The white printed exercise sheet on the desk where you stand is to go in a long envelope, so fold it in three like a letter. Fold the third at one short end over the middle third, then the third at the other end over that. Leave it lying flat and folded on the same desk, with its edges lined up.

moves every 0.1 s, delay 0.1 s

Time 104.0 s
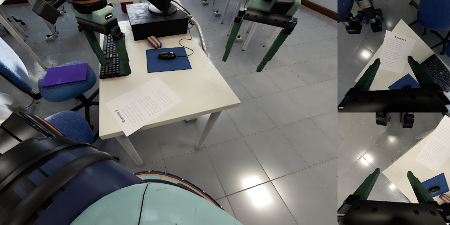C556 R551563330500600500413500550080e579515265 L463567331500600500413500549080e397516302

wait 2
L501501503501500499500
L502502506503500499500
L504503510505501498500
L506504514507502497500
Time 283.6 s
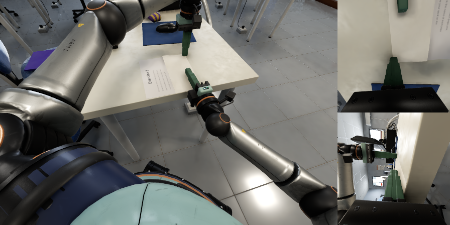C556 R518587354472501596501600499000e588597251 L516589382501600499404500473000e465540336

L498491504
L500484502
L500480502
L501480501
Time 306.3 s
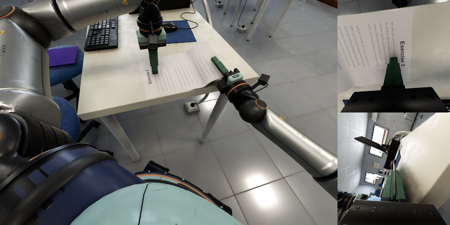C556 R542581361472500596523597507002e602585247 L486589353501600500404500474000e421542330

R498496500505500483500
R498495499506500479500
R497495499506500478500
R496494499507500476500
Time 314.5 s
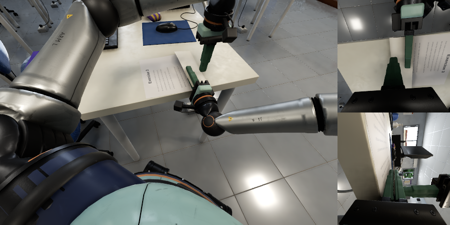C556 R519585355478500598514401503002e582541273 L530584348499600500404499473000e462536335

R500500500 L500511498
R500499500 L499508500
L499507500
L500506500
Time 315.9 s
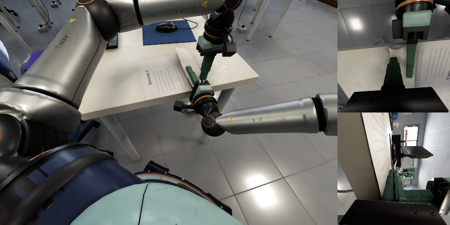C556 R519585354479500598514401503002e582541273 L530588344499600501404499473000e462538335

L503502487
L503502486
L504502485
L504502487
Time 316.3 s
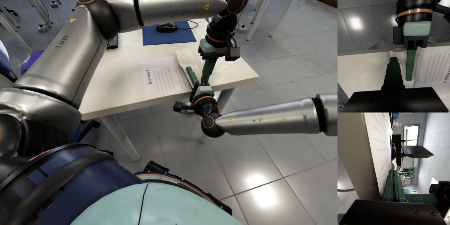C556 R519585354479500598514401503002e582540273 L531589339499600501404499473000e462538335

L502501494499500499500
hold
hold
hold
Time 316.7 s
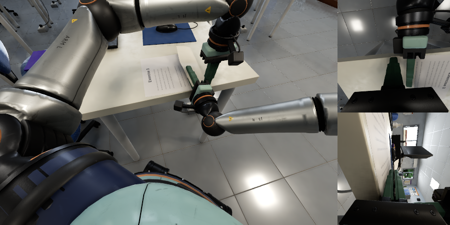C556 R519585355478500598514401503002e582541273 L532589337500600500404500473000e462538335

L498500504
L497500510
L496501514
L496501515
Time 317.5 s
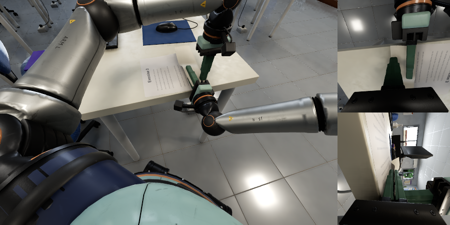C556 R519585355478500598514401503002e582541273 L530588346500600500404500473000e461538335

L495502516
L495502517
L494502519
L495502518501500501500
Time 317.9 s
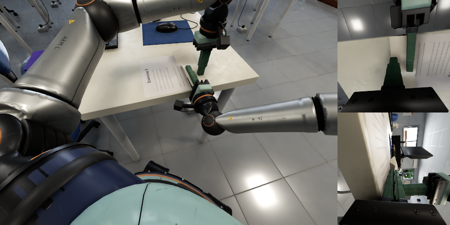C556 R518585355478500597514401503002e582541273 L528588353501600499404500473000e460539335

L495502517
L495502517
R502500498500501499500 L494503518
L493503518
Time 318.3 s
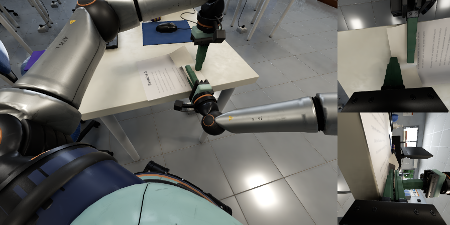C556 R518585355477500597514401503002e582541273 L527588358501600499404500473000e461539335

L493504519
L493504519
L494504518
L494504517
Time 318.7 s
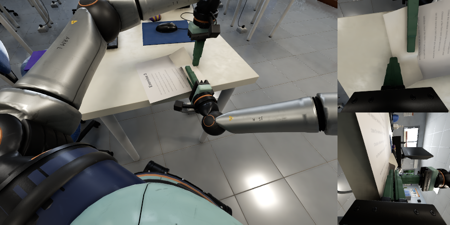C556 R518585355477501597514401504002e582540273 L525588365501600499404500473000e462539335

L494503517
L496502516
L496501516
R501500500 L496501516
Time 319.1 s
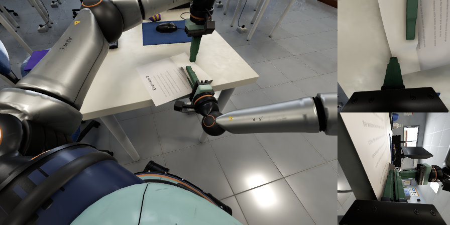C556 R519585355478500598513401503002e582540273 L523589372500600499404500473000e463539335

L496501515
L496500515
L497500515
L497500514
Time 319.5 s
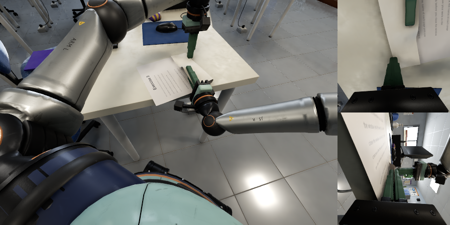C556 R519585355478500598513401503002e582540273 L521589379500600500404500473000e467539334

L497500514
L498500512
L499500506
hold
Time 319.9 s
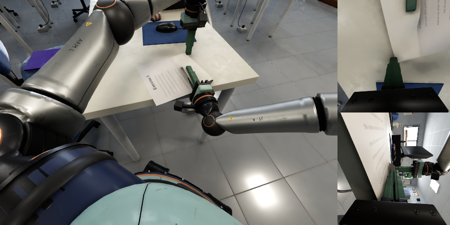C556 R519585355478500598513401503002e582540273 L520589383500600500404500473000e470539333

L500500501
L500500501500500501500
L500500500
hold
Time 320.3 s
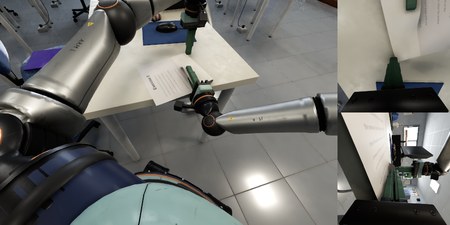C556 R519585355478500598513401503002e582540273 L520589383499600500404499473000e471539333

hold
L497485497
L491472493
L481472485
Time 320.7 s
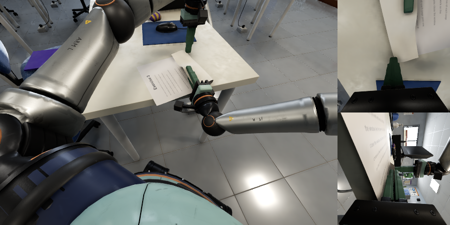C556 R519585355478500598513401503002e582540273 L518583382500600500404500473000e468536333

L473481477
L468485472
L466488469
L466496467
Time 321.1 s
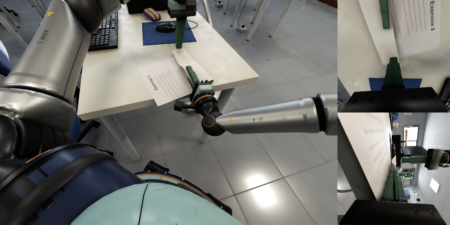C556 R519585355478500598513401503002e582540273 L505575370499600501404500473000e447534335

L468502466
L470505467
L474505471e465503491
L485503482
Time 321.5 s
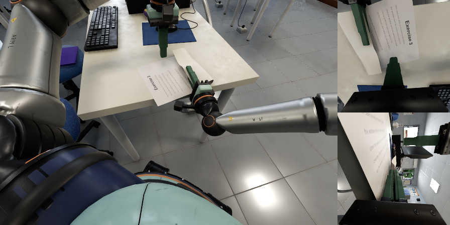C556 R519585355478500598513401503002e582540273 L492576357499600501404500473000e429536332

L495501493
L500500499499499500500
hold
hold
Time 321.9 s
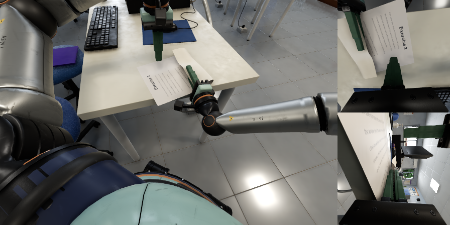C556 R519585355478500598513401503002e582540273 L491576355499600500404500472000e427535332

L500511498
L500521495
L500523494
L501519494500501499500
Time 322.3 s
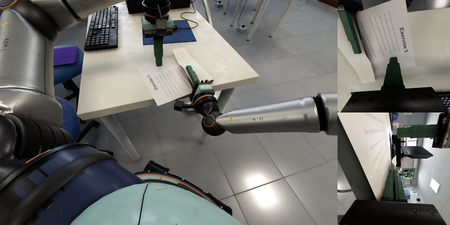C556 R519585355478500598513401503002e582540273 L491583353499600500404499472000e426538332

L501515495
L500511497
L500506498
hold
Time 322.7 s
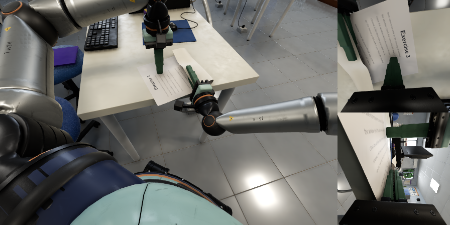C556 R519585355478500598513401503002e582540273 L491588352500600500404500473000e425540331

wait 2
L500500500
L500502500
L500503500
L500503500
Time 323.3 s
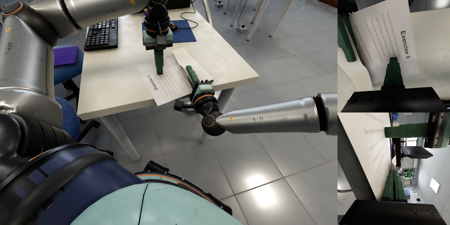C556 R519585355478500598513401503002e582540273 L491589352500600500404500473000e425541331

L500503500
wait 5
R500498500500499500510
R500496500500498500500
R500496500500498500500
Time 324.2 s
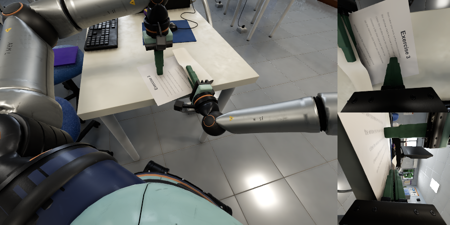C556 R519584355477500597513401503010e583539273 L491589352500600500404500473000e424541332

R500498501500499500497
hold
R500499500
R500500500500500500504
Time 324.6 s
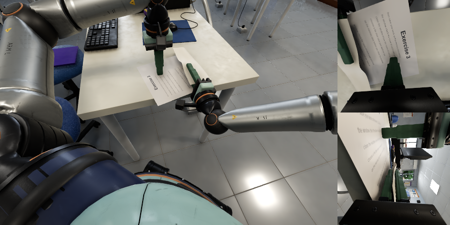C556 R519583355476500597513401503007e583539272 L491589352500600500404500473000e424541332

hold
hold
hold
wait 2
R500500500 L500502502
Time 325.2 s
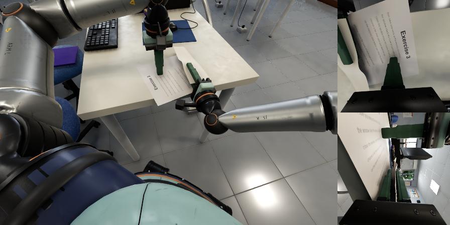C556 R519583355476500597513401503011e583539272 L491589352500600500404500473000e424541332

L499502505500503501500
L499503507500505501500
L499503509499506500500
L498503510499506500500
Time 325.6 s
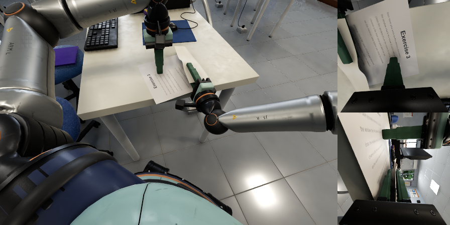C556 R519583355476500597513401503011e583539272 L491589354500600500402500479000e425541332

L498503510500507501500
L498503509500507501500
L499503509500505501500
L499503507500504501500
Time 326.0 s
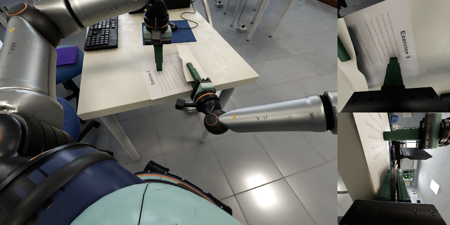C556 R519583355476500597513401503011e583539272 L490589358500600499401500488000e426541332

hold
hold
hold
R501497499499498502509
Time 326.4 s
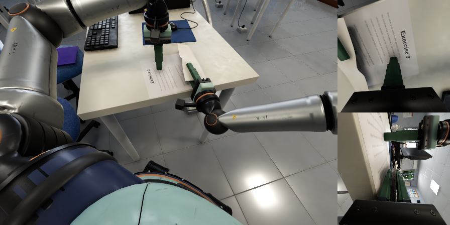C556 R519583355476500597513401503011e583539272 L490589359500600499400500490000e427541332

R501493499498496505525
R500490499497497510500
R499488500496499514525
R501488501495500518500
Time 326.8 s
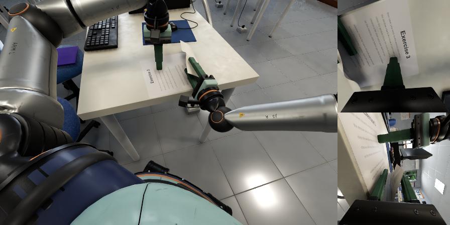C556 R519579354473500596527404508043e587538270 L490589359500600499400500490000e427541332

R503488501494500522517
R505489501493500525500
R506490502492500526511
R507492503492500526500
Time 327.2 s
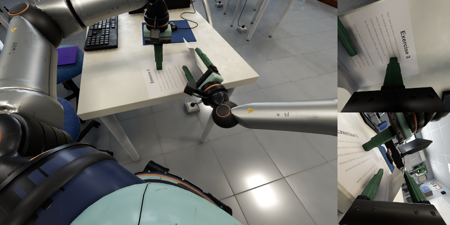C556 R521574355473501596559422517069e593542267 L490589359500600499400500490000e426541332

R508494503493500526506
R509496503493500526500
R509498503493500526500
R508499503493500524500
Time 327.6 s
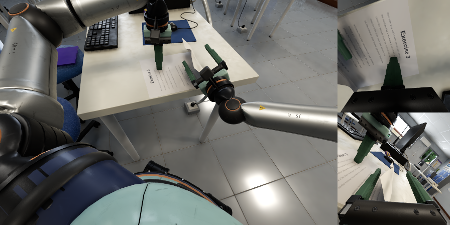C556 R524572356472500596585453524075e599551263 L490589359500600499400500490000e427541332

R508500502494500522500
R506500502495500518500
R505500502496500514500
R502500501498500507500e501500499
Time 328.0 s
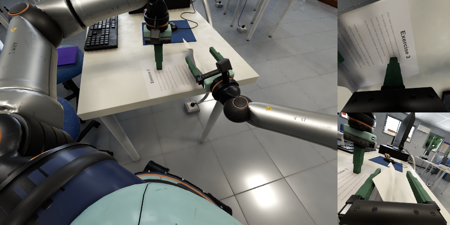C556 R527572357472500596594481527075e601557260 L490589359500600499400500490000e427541332

hold
R500500500
hold
hold
R497501488
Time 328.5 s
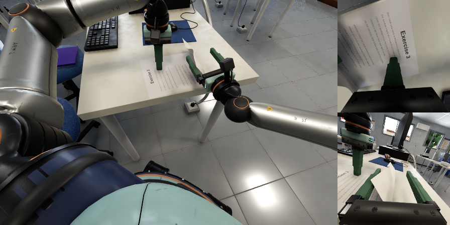C556 R527572357472500596595483527075e601556260 L490589359500600499400500490000e426541332

R495501474
R497502465
R499502462
R502502460
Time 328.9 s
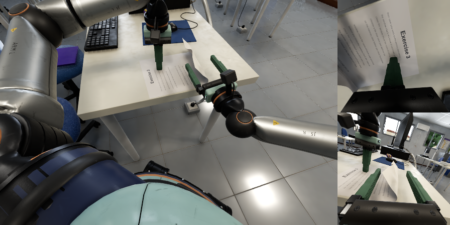C556 R526573342472500596595483527075e606557256 L490589359500600499400500490000e426541332

R507502461
R516504466
R523506473
R527508481
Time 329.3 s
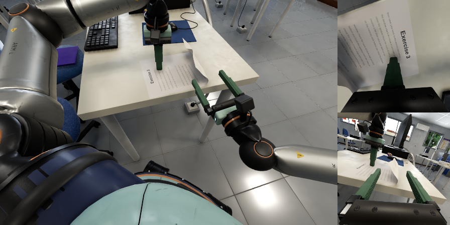C556 R532574327473500596595483527075e614559245 L490589359500600499400500490000e426541332

R526508488
R516504494
hold
hold
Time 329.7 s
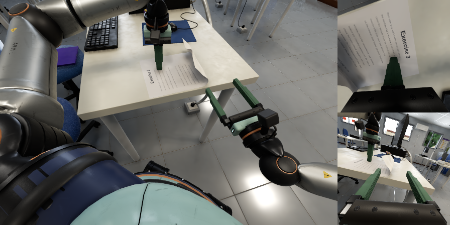C556 R539576323472500596595483527075e619560236 L490589359500600499400500490000e426541332

hold
R501500503500500499460
R502499505501500497460
R502498506501500496460
R501498505501500497460
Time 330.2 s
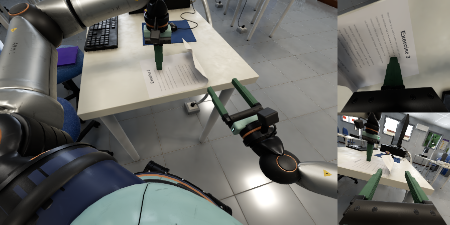C556 R540576325472500596594480527057e618559237 L490589359500600499400500490000e426541332

R501498505501500497460
R501497505501500496460
R502498505501500496466
R502498505501500497500e499493503
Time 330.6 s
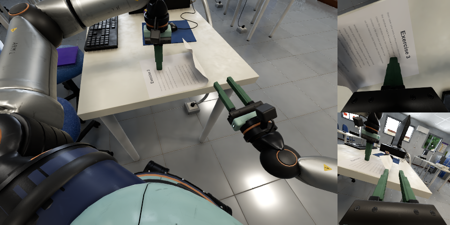C556 R541575327472500596593474527021e618557238 L490589359500600499400500490000e427541332

R502498506501500497500
R501498505501500497500
R501499503500500498500
hold
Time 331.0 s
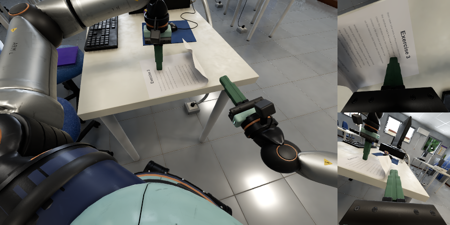C556 R541574329472500596592470526000e618555239 L490589359500600499400500490000e426541332

hold
R497501510501500498500
R493501521501500495500
R491500527501500494500
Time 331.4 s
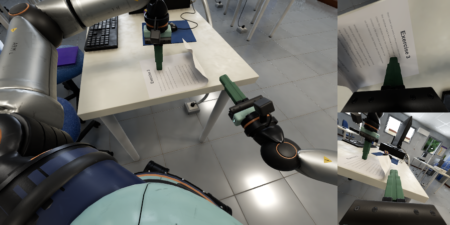C556 R540574332472500596591467526000e616554242 L490589359500600499400500490000e426541332

R491499529502500494500
R491500530502500494500
R490501531502500494500
R490501531502500494500
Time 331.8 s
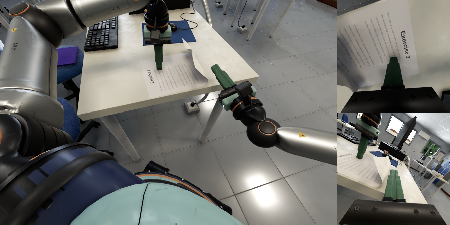C556 R536574345472500596587458525000e609553252 L490589359500600499400500490000e426541332

R490501528502500493500
R487499520503500489500
R482499511504501484500
R480498502505501482500
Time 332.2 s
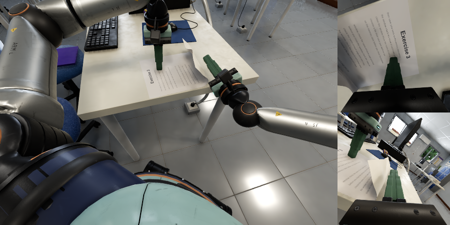C556 R531574356472500596580445523000e601550261 L490589359500600499400500490000e426541332

R480499496505500482500e482480514
R481500494505500481500e483481512
R482502495505500481500e485486510
R484505495505500482500e484489510
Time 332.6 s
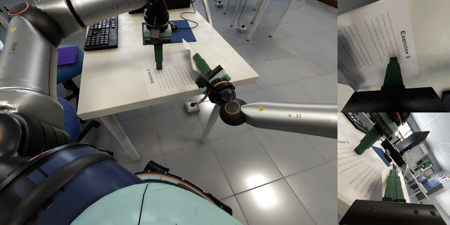C556 R522573354473500596561423517000e594542266 L490589359500600499400500490000e427541332

R485508496505500482500
R486510496505500482500
R487511497505500482500
R489512497505500482500
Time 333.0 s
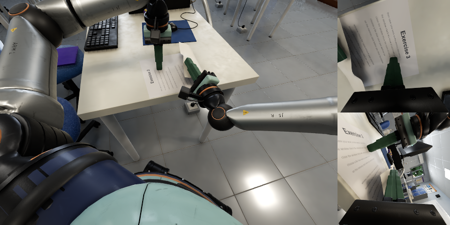C556 R516577353473500596538408511000e586539271 L490589359500600499400500490000e427541332

R491514497505500481500
R495515499505500483500
R498515500504500486500
R500510500502500492500 L500504500
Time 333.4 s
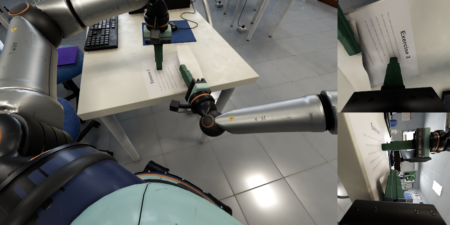C556 R513583352473500596511401503000e580539273 L490589359500600499400500490000e427541332

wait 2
L500503500
hold
R501499500
R503497501500500499500
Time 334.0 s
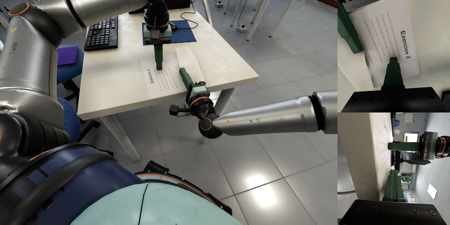C556 R513584352473500596507400502000e580539274 L490589359500600499400499490000e427541332

R505496502501500498500
R507496502501500497500
R509496503500500497500
R510498503500500498500
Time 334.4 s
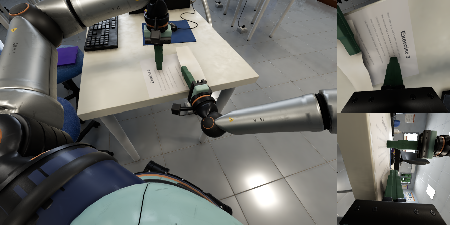C556 R515582352473500596504400501000e581536272 L490589359500600499400499490000e427541332

R510499503501500498500
R510499503
R510500504500500499500e510504496
R510502504e513508495
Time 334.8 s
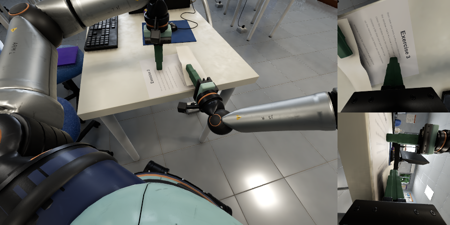C556 R520582354473500596501400501000e585536271 L490589359500600499400499490000e427541332

R509503503499500499500e509505496
R509504502e508502496
R509504503
R507506502
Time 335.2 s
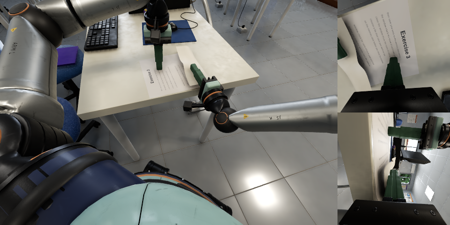C556 R524583355473502596500400502000e588538269 L490589359500600499400499490000e427541332

R504506501
R502504501499500500500
hold
hold
